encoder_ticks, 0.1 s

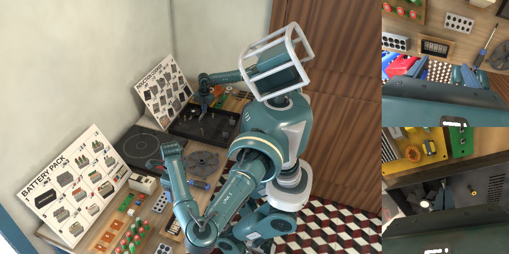R joints 60 60 -67 91 -105 86 118, 473 -366 838, 0 0 -100, -100 0 0, 2. L joints 63 81 -54 134 -87 99 52, 312 312 970, 0 -1 -100, 1 -100 1, 80. Torso joints 373. Base. Camera -62 909 1856, 34 -69 -64, -91 -41 -4
2727,2736,1285,3086,857,3031,3390,2,2760,2971,1432,3568,1062,3173,2639,80,373,0,0,2048

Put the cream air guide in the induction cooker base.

2727,2736,1285,3086,857,3031,3390,16,2760,2971,1432,3568,1062,3173,2639,80,373,0,0,2048
